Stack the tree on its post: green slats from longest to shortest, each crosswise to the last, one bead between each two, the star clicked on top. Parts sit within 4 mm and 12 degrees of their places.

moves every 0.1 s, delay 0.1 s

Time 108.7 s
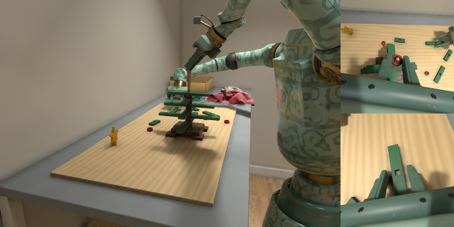C515 R507579562480573435405500530040e588520592 L519519481443573537554500584021e554457392

R501499500500500500460 L501504500
L501511500
L501521500
L500530500e492508509
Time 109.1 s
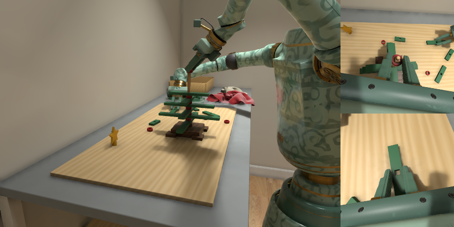C515 R507579562480573435405500530023e588520592 L520523481442573537554500584021e553458392

L500534499e490511510
R500499500 L501531499
R500495499 L501524499499500500500
R502488497 L501515500
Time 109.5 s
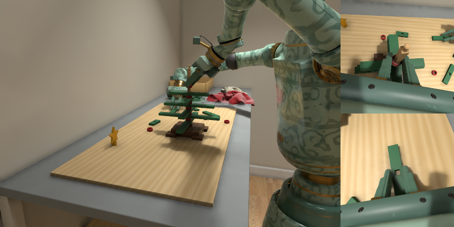C515 R507578562480573435405500530023e588519592 L519538481442573537554500584021e547464397

R505479492 L501507500
R507471487 L501502500500500500519
R509466483 L501500499
R510464479499499500500
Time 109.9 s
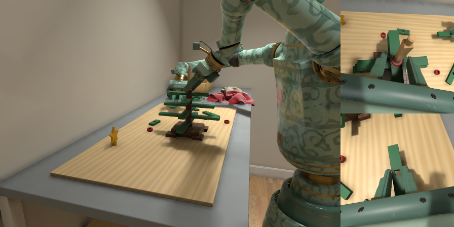C515 R509566557479573435405500530023e592515595 L520540481443573536554500584040e546465398

R511465478
R512465477 L501498499
R513465476e509486504 L505494497
R513466476 L510489495500501500500
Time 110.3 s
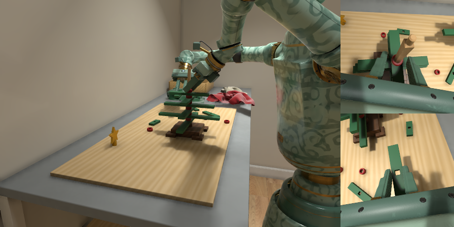C515 R514551547480573435405500530023e597509597 L520539480443573536554500584040e547464397

R512465475 L518485493500504500500
R512466475 L525483494500508500500
R513466475500500500500 L530488505500512500500e508491492
R513467475 L532494516500516500500e504495502
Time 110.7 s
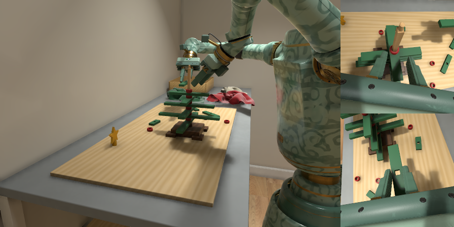C515 R520536535479573435405500530023e598505597 L530533479447573543563500578040e551460392

R512469475 L531502523500517500500e498500509
R511468473 L531508525500518500500
R511469471 L528516522500518500500
R510470470 L526522520500518500500
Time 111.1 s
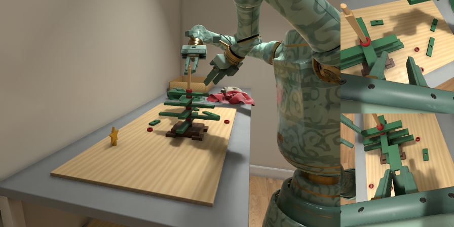C515 R525522524479573435405500530023e596500596 L544537489460573555581501558040e548462397

R509472469 L523526519500518499500
R508474468 L521528518500517499500e485522515
R506477464 L521530517501518500500e486524516
R505482462 L520531515501518500500e487526515
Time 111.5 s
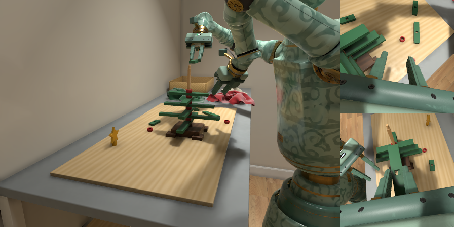C515 R528511509480573435405500530023e589494592 L553549498476573564594500534040e542472405

R501489460 L519532514500517500500
R498496459e476488481 L519532514500518500500
R496501462 L518531513500517500500
R497504467 L516528512500515500500
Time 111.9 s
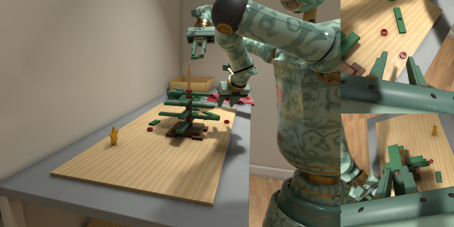C515 R527508493480573435404500530023e581490586 L561561503492573568599500511040e538481410

R498507477 L512522509500512500500e494523508
R499507488 L507514505500508500500e496516503
R500504496 L504506502e497509499
R501501499500501500500 Le499504500
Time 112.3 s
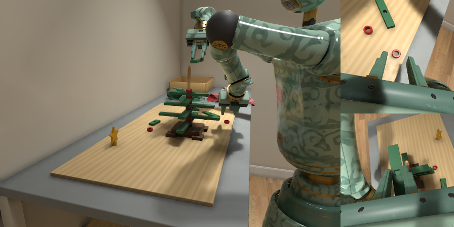C515 R526511484480573435404500530023e574489580 L565570507503573568600500495040e536490415

R501500500
hold
R500500500 L500500501
R495500497 L499504506
R490501494 L499509511
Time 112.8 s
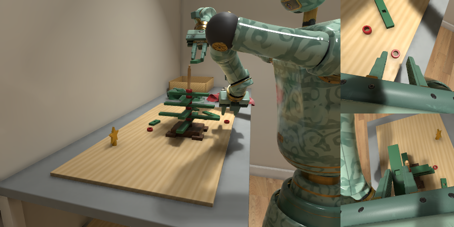C515 R526511484479573435405500530023e574489580 L565570507503573568600500496040e536491415

R487502492 L500512512
R486503492 L500513510
R489504493 L500512508
R493504496 L500511505
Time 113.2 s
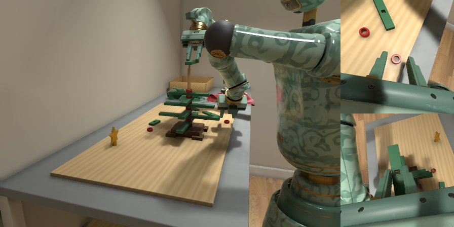C515 R521512481480573435405500530023e570489576 L565575512503573568600500496040e535496420

R497505498 L501509503
R499506499 L501507502e498513499
R501506500 L501505501
R501505500 L500502500
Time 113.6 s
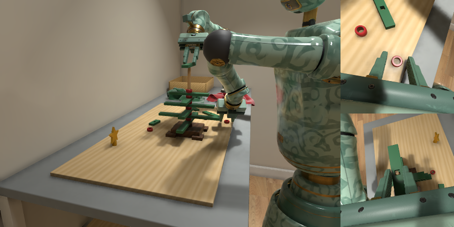C515 R519515480479573435405500530023e568491575 L565580514503573568600500496040e535503421

R501504500
R501504500
R500505500 L500500500
R501504500
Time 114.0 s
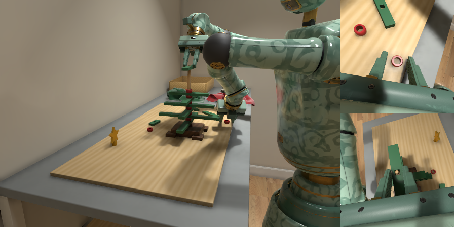C515 R519517480479573435405500530023e568492576 L565580514503573568600500496040e535503421

hold
hold
hold
R500503499 L501500500500500500460
R500509499
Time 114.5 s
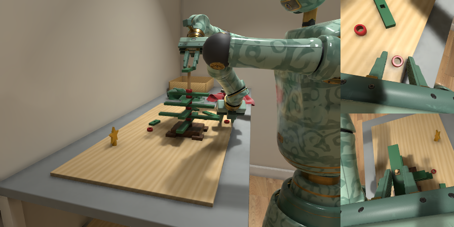C515 R519518480479573435405500530023e568493576 L565580514503573568600500496040e535503421

R501518500
R501526500
R501528500
R501527500e501510503
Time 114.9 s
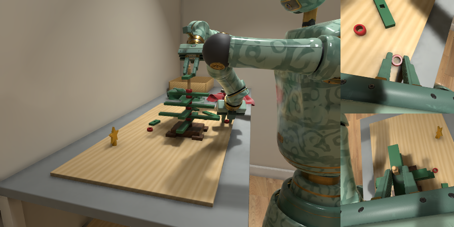C515 R519526480479573435405500530023e568496577 L565580514503573568600500496021e535503421

R501521500
R501512500
R501506500
R501502500500500500517
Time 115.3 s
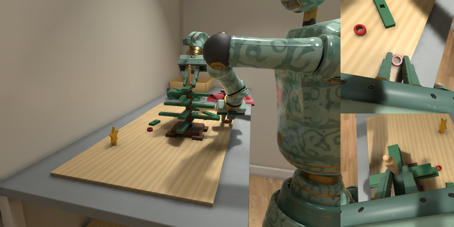C515 R519535480479573435405500531023e568500577 L565580514503573568600500496021e535503421

hold
hold
hold
L500498499
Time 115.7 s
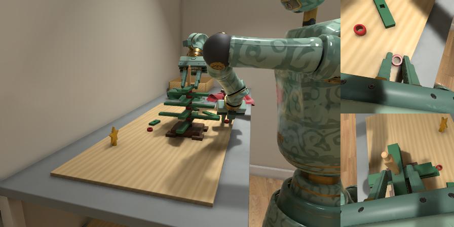C515 R519536480479573435405500531040e568500578 L565580514503573568600500496021e535503421

L499492499
R501498500 L498484497
R502493505 L493472492500496500500
R504488512500499500500 L486461487500492500500e502467481
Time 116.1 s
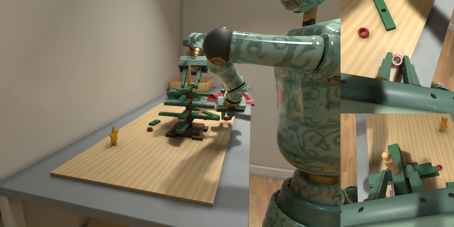C515 R519535481479573435405500531040e569500578 L563573512501573568600500498021e535497418

R509483524500495500500 L483456484500489500500e505462478
R513483537500491500500 L481456482500486500500e508462477
R517493544500488500500 L479455481500485500500
R518508545500485500500 L479456480500485500500
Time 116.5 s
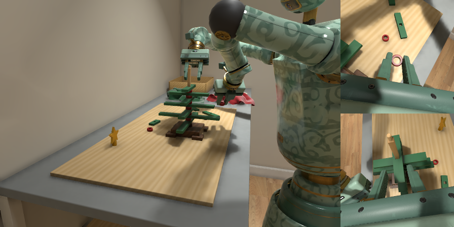C515 R524530496486573433402500519040e579500587 L555554504488573567598500518021e538481407

R517519544500484500500 L477455479500485500500e516465472
R518526543500484499500 L477456479500485500500e519465473
R518529543500484499500 L477457479500486500500e520470474
R517530543500484500500 L477457478500487500500e521474473
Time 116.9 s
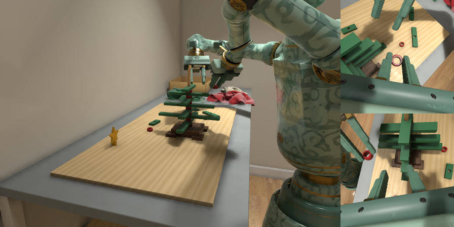C515 R532540515503573431400499495040e590506594 L544534495473573563592500539021e546467394

R517531542500483500500 L476458477500492500500
R518532542501483499500 L476459477500496500500
R517533542501484499500 L475460476
R517533543501484500500 L474464475
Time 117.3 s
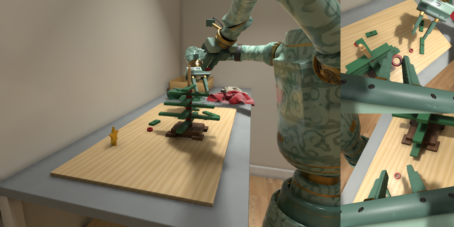C515 R538552532517573434403499474040e595509596 L535519486469573561589500546021e552462384

R517531542501484500500 L474476475
R516530539500485499500 L476489476
R512523529500488499500e498500499 L483502483
R508514518501492500500 L491509491
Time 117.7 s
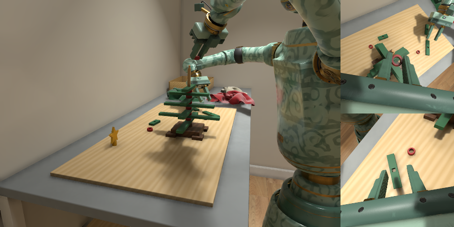C515 R545565549532572439411499454040e598512597 L524510476469573561589500546021e555464372

R504507509 L497507497
L500502499
hold
hold
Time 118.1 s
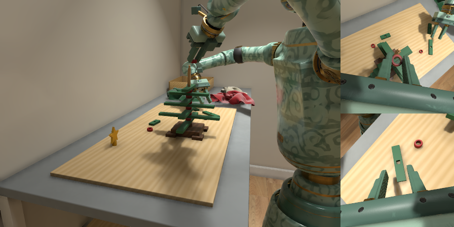C515 R546568552534573441414499449040e597511597 L523513474469573561589500546021e554466370

R505505492 L499500505
R509511484 L496500510
R509514484 L495501513
R507514487 L495502514
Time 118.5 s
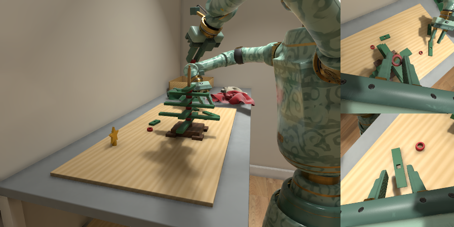C515 R549571548535573441414500449040e598512597 L522513477469573561589500546021e553466372

R506513491 L496503511
R504512493 L497504507
R503509495 L499505503
R502507498 L500506500
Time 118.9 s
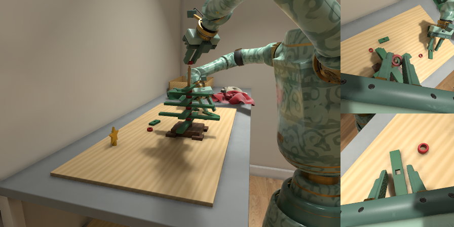C515 R551577544535573441414500449040e598515597 L520515482469573561589500546021e551466377

R501505499 L501506500
L501505500
R500501500 L501505500e501498502
L501504499
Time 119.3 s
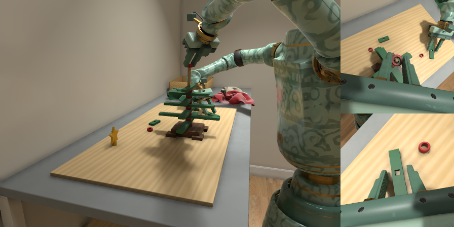C515 R551579543534573441414500449040e597516597 L520518482469573561589500546021e550467378

L501504499
L500503500
R501499500 L500502500
hold
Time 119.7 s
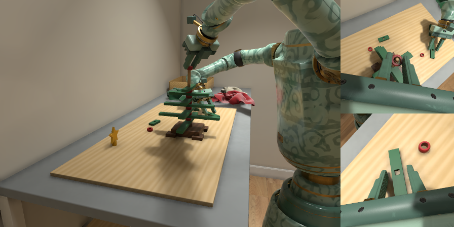C515 R551579544534573441414500449040e597516597 L520519482469573561589500546021e550467378

hold
R500499499500500500460 L501506500
L501514500
R501500500 L501525500
L501531499
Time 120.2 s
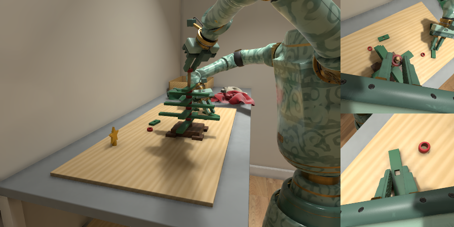C515 R551579543534573441414500449023e597516597 L520524482469573561589500546021e548469379

L501527499
R500499500 L501518500
R500493498 L501509500499500500500
R499485496 L501503499499500500519
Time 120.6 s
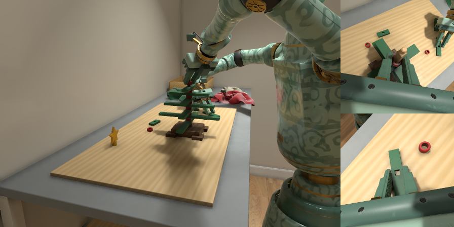C515 R551579544534573441414500449023e597516597 L520534482469573561589500546021e546473379

R499479495500503500500
R498476492500507500500
R496475490500512500500 L500499500
R495475488500516499500 L500498500
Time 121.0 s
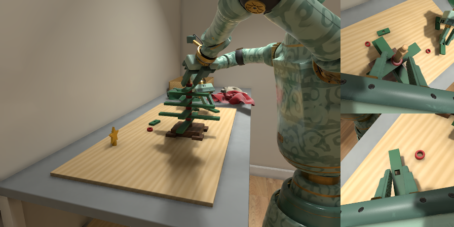C515 R550570541530573439410500456023e601513598 L520535482469573560589500546040e546473380

R495475487500517499500 L503495496
R495475487499517500500 L505490491
R495474487499518501500 L506486486
R495475487500518500500 L504485482e513492482
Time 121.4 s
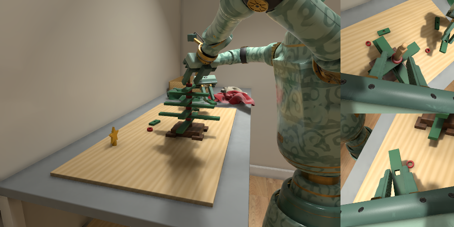C515 R548560536516573434403500477023e606511600 L521532480469573560589500546040e547472377

R495475487500518500500 L491488480
R495475486499518500500 L476493481
R494476486499518500500 L464497483
R494476487500517500500 L457500485
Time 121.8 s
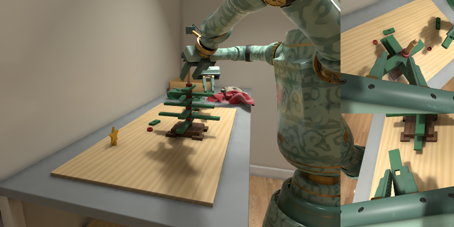C515 R545548529494573432400500509023e612509601 L514527471469573560589500546040e551473369

R495476487500517500500 L456506488500501500500
R495476486500518500500 L458514492500503501500
R494476486500518500500 L465524499500508501500
R494476486500517500500 L471533505500512501500
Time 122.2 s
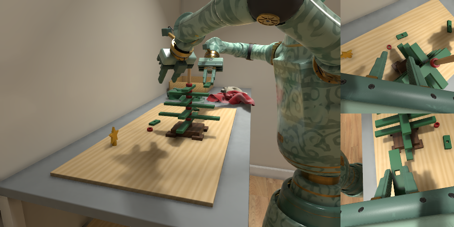C515 R543538524478573436405500532023e613507601 L498530467471573561590500544040e547480369

R494477486500517500500e491488498 L477539510500514501500
R494478485500518500500 L482541513499515501500
R494478484500518500500 L487543515500516501500
R494479484500517500500 L490543515500516500500
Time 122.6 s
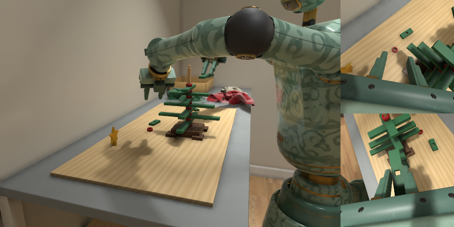C515 R539527517460573445419500559023e607501600 L486549472486573566598500521040e537501380

R493480483500517500500 L492541515500515500500
R493480483500518500500 L495538515500513501500
R493481482500518500500 L497528512500510501500
R493482481500518500500 L498517507500506501500
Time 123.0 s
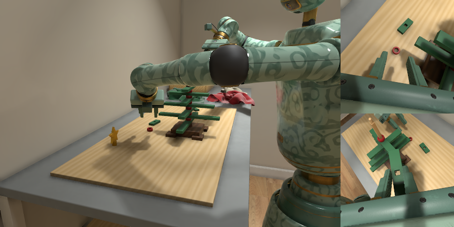C515 R536519510448573456436500577023e598496596 L482565477500573568600500501040e534512390

R493483480500518501500 L499507503
R492485478501518501500
R492488477501517500500 L501499500499500500500
R492490477500518500500
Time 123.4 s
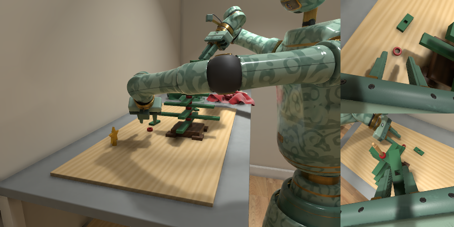C515 R533512501438573472459500591023e584484586 L482570479503573569600500496040e534516395

R491492477500518501500
R491495475501518501500
R492498475501517500500e481474454
R492499475500517500500e485477453
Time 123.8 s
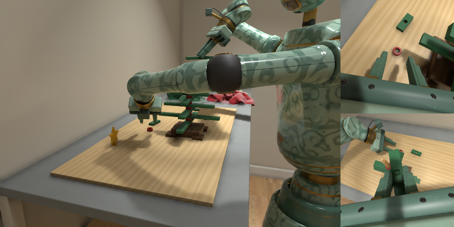C515 R529508490432573490485500599023e572472568 L482569479503573568600500495040e534515395

R491500475500518501500
R491501475500517501500
R492503477500516501500
R494504480500515501500
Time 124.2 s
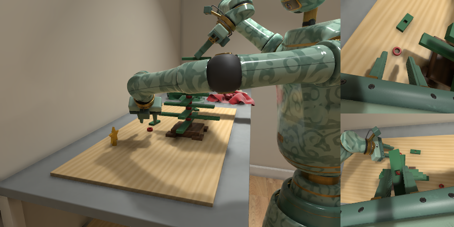C515 R524509478433573510515500599023e564462542 L482569479503573568600500495040e534515395

R497505486500511500500
R498506493500507500500
hold
hold
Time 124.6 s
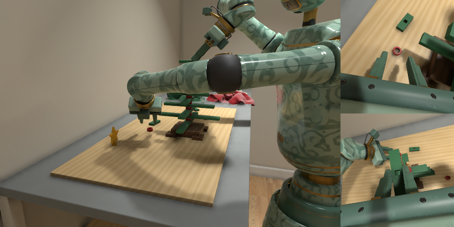C515 R522512472435573521530500595023e563462533 L482569479503573568600500495040e534515395

hold
hold
R499500504 L501504508
R496501510 L501509516
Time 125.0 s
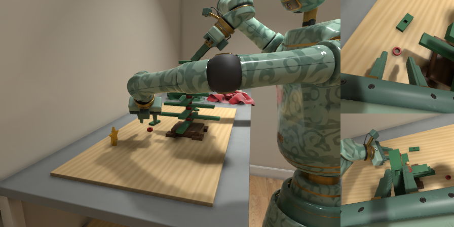C515 R522512472435573520530500595023e563462533 L482569479503573568600500495040e534515395

R495501515 L501512518
R494501515 L501512514
R496502511 L501512510
R498503507 L501510506
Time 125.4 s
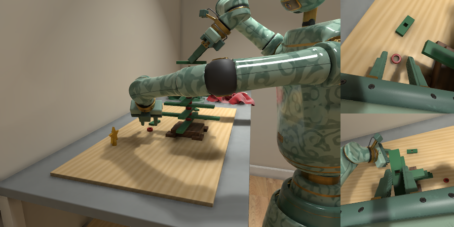C515 R520512478435573520530500595023e563463538 L482575486503573568600500495040e533519402

R499504504 L501509504
R500505501 L501507502
R501506500 L501504501
R501506500 L500502500
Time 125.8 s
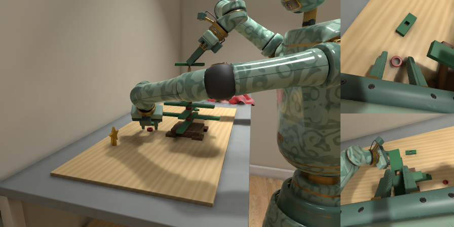C515 R519515480435573520530500595023e562464540 L482579488503573568600500495040e534522405

R501505500 L500501500
R501504500
R501504500
R501504499
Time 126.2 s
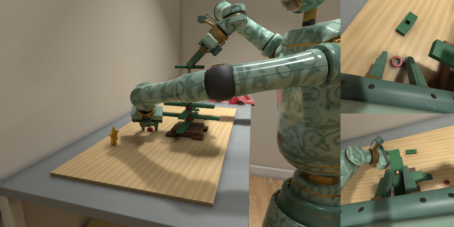C515 R519517480435573521530500595023e561465540 L482580488503573568600500495040e534522405

hold
hold
hold
hold
R501504500 L500499500500500500460
